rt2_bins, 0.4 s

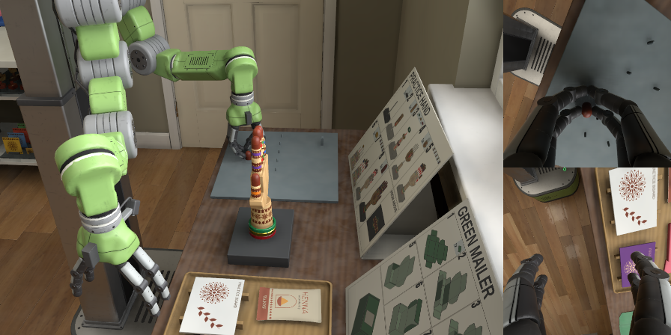R 200 -564 135, 0 1 -100, 98 -20 -1, 126, tips 18 -74 147, 18 74 147, -18 74 147, -18 -74 147. L 314 96 28, 0 0 -100, 89 45 0, 0, tips 19 6 146, 18 -6 146, -18 -14 147, -18 14 147. Base. Camera 533 -1164 771, -14 84 -53, 99 13 -5

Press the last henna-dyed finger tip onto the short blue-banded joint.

0 128 128 128 128 128 128 0 128 128 128 128 128 128 128 128 128 128 128 128 132 115 160 128 128 127 255 128 128 128 128 128 128 128 128 128 128 128 128 128 128 128
